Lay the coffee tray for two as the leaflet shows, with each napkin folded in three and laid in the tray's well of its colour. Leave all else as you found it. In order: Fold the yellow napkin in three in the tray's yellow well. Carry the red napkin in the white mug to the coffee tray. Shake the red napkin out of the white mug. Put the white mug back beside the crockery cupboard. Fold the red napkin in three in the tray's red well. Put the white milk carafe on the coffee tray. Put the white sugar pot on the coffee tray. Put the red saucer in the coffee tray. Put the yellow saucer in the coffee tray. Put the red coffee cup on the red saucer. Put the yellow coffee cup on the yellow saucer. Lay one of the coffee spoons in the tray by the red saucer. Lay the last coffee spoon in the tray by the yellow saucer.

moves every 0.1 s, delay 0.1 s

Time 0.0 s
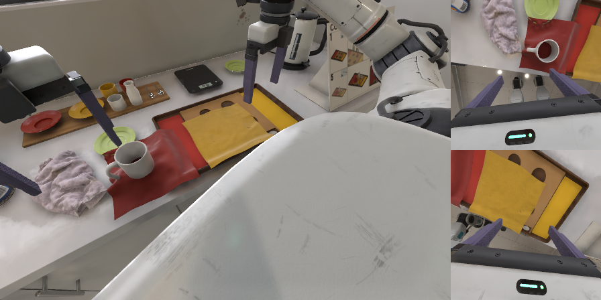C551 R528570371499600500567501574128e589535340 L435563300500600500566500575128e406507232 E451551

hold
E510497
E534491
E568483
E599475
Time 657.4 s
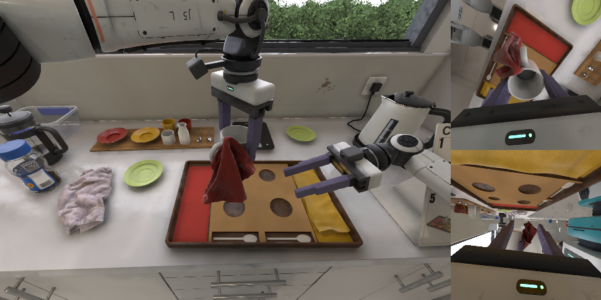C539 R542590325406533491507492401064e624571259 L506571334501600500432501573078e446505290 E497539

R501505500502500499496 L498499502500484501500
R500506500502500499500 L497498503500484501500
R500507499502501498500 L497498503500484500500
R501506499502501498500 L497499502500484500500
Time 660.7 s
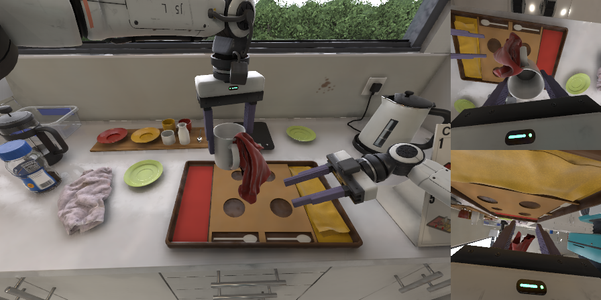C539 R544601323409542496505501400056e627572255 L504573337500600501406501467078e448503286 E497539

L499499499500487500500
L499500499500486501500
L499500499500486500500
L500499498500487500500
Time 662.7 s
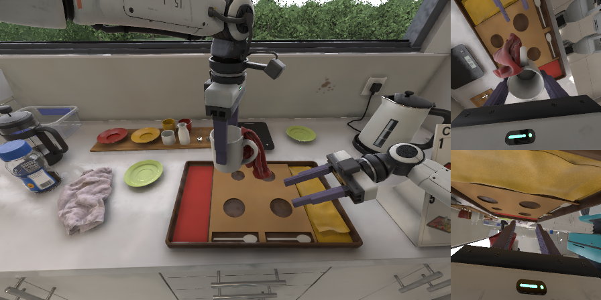C539 R544601323409542496505501400056e627573255 L503574335499600501474501404078e450497282 E497539

hold
hold
hold
hold
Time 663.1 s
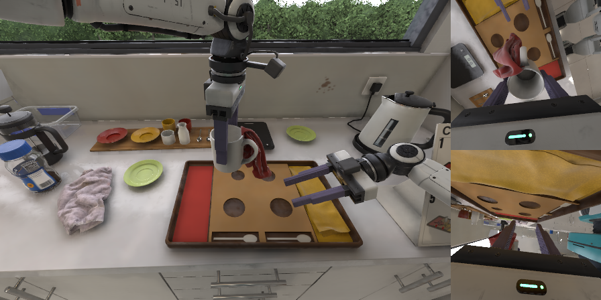C539 R543598324409542497504501400056e626570255 L501572336499600501473501404078e448495283 E497539

hold
hold
hold
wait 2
R498495500500501501500
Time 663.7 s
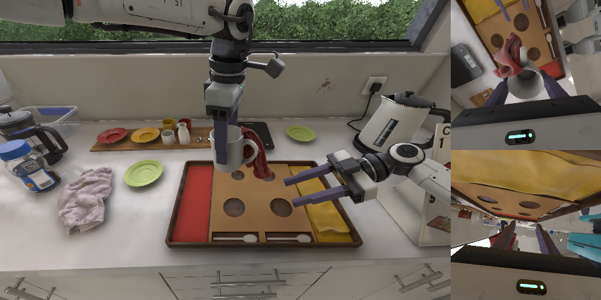C539 R543598324409542497504501400056e626570255 L501572336499600501473501404078e448495283 E497539

R497488501500502501500
R494479503500505502500
R492471504500507503504
R490466504500507504500
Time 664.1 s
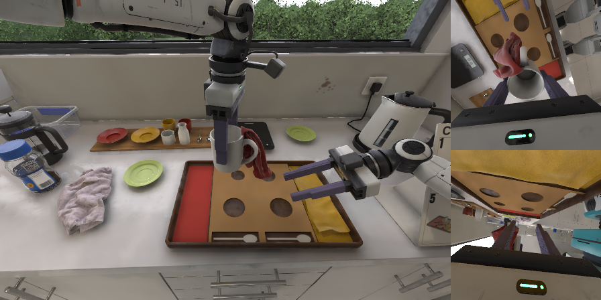C539 R540590325408539503497501400056e628568253 L501572336499600501473501404078e448495283 E497539

R490463504501507505500
R489463504501508505500
R490463505500508504504
R490463505500508504500
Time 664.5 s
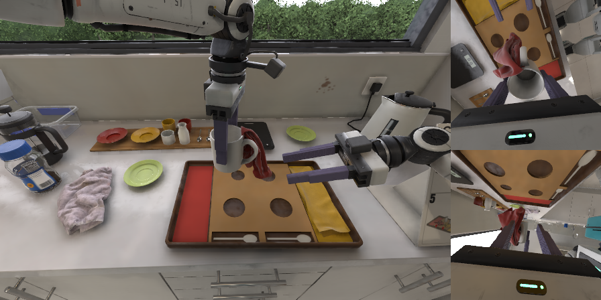C539 R536574327407534514486501401064e630563252 L501572336499600501473501404078e448495283 E497539

R490463505501508505500
R489465504501508505500e504488498
R487469505500507504500e502490502
R481478506500504503500
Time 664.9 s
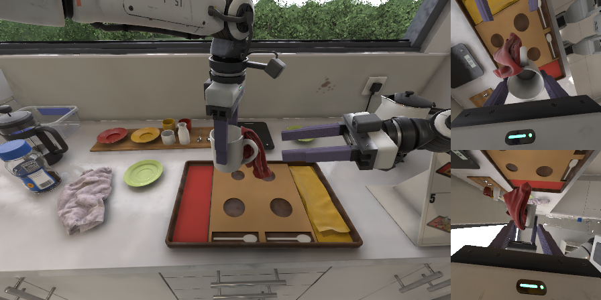C539 R531559329407528525474500403064e631559251 L501572336499600501473501404078e448495283 E497539

R476487507
R479494506
R487497504
R494498501
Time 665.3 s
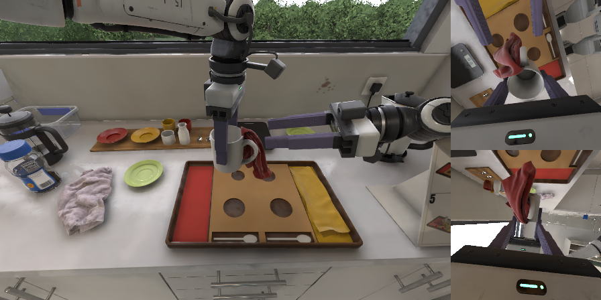C539 R522555332407527526473500404064e628561258 L501572336499600501473501404078e448495283 E497539

hold
R500500500
hold
R500500500
L500499500500499500500
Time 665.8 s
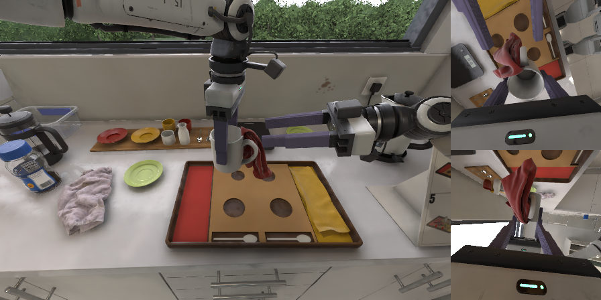C539 R523557331407527526474500404064e629563258 L503574335499600501474501404078e450497282 E497539

hold
hold
R498500500
R496501500
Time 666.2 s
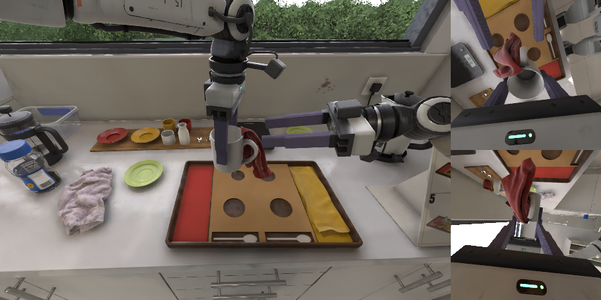C539 R523557331407527526474500404064e629563258 L503574335499600501475501403078e450497282 E497539

R495501500
R494501501
R494501501
R495501500
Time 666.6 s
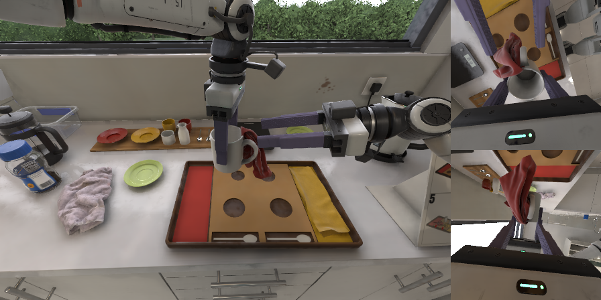C539 R520558331407526525474500404064e628564260 L503574335499600501475501403078e450497282 E497539

R495501500
R494501501
R494501501500501500500
R495501501
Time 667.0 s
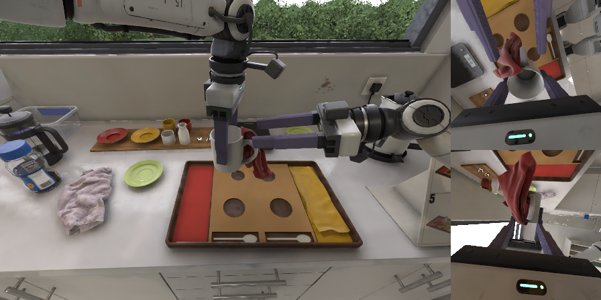C539 R518558332407527526473500404064e627565262 L503574335499600501475501403078e450497282 E497539

R495501501
R495501501
R495501501
R495500500
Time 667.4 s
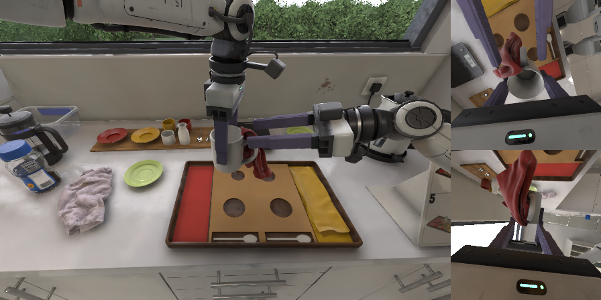C539 R515559332407527526473500404064e626565263 L503574335499600501475501403078e450497282 E497539

R494500500
R494501500
R495501501
R496501501
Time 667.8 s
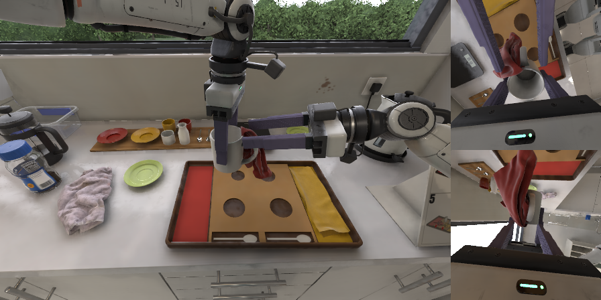C539 R513559332407527526473500404064e625566265 L503574335499600501475501403078e450497282 E497539

R496501500
R498500500
hold
hold
R500500500500500500460
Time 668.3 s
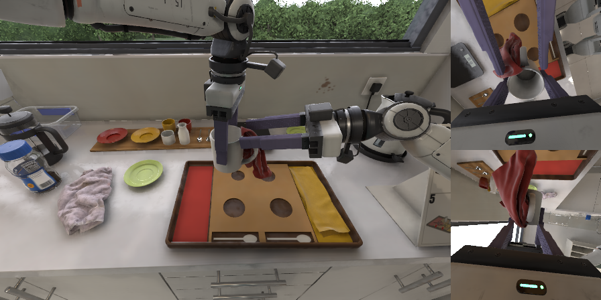C539 R512559333407527526473500404064e625566265 L503574335499600501475501403078e450497282 E497539

R500500500500500500460
R500500500500500500460
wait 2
R500500499500500500460
R500500499500500500474
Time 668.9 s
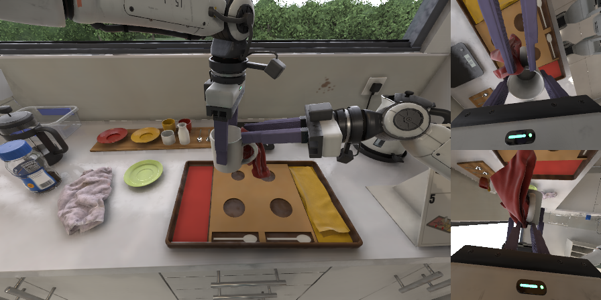C539 R512559333407527526473500404024e625566265 L503574335499600501474500403078e450497282 E497539

hold
hold
hold
hold
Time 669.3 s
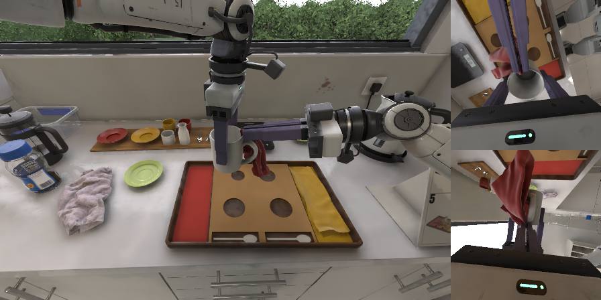C539 R512559333407527527472500404003e625566265 L502574335499600501474500403078e450497282 E497539

hold
hold
hold
hold
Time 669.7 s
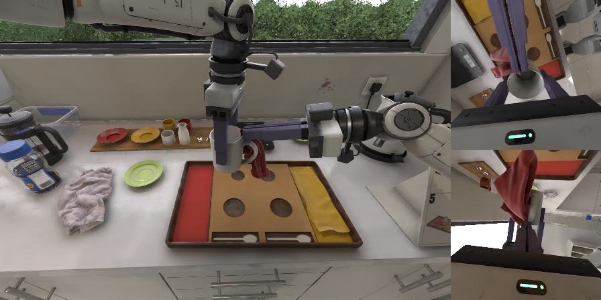C539 R512559333407527527472501404003e625566265 L502574335499600501474500403078e450497282 E497539

hold
hold
hold
hold
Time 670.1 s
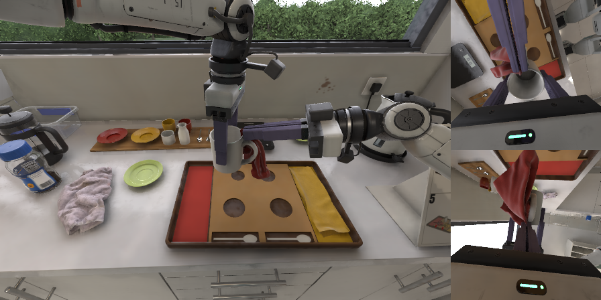C539 R512559333407527527472501404003e625566265 L502574335499600501474500403078e450497282 E497539

hold
hold
hold
hold
